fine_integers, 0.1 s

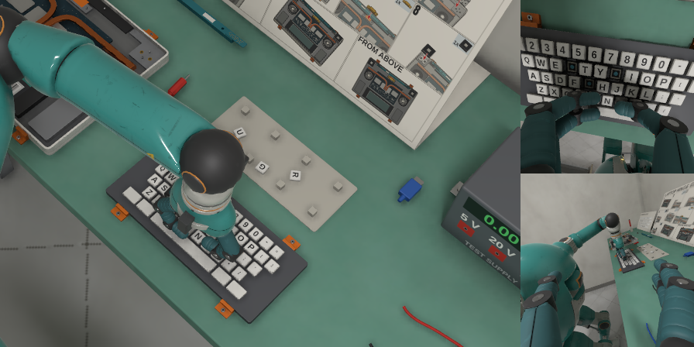R 347 -253 204, 3 99 -10, 95 -6 -31, 126, tips 0 -75 146, 12 74 147, -12 74 147. L 412 149 16, -1 10 -99, 6 -99 -10, 17, tips 0 18 130, 12 -17 131, -12 -16 130. Base. Camera 72 -194 1083, 39 28 -88, 66 -75 5
34714,-25313,20369,-14462,-10139,-9495,12610,0,-7488,14559,1152,7361,14675,-1152,7361,14675,41178,14861,1576,-30364,-939,156,1717,0,1779,12987,1151,-1664,13100,-1152,-1632,13039,0,0,0

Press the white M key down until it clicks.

34697,-25318,20389,-14460,-10142,-9497,12610,0,-7487,14560,1151,7360,14675,-1151,7360,14675,42523,14620,2349,-30454,-1414,37,1892,0,1961,13103,1152,-1652,13108,-1152,-1590,13052,-2,-2,-1
